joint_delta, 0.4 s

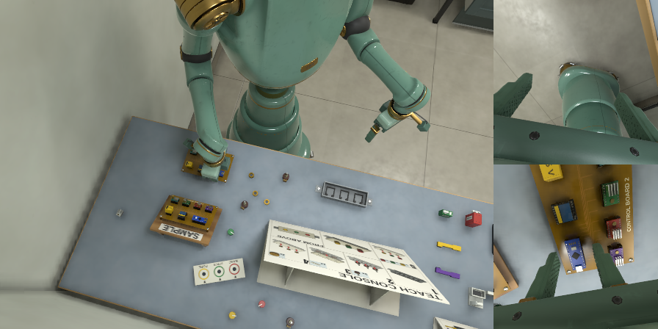R joints -25 -4 24 117 43 -110 151, 177 -350 854, 0 0 -100, -65 76 0, 44. L joints 7 -2 -10 95 43 -126 54, 372 176 889, 0 0 -100, 0 -100 0, 110. Torso joints 498. Base. Camera 537 -482 1896, -29 20 -94, 56 83 0

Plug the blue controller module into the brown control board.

R500500500501501498501499 L500501499497499504498500 T505
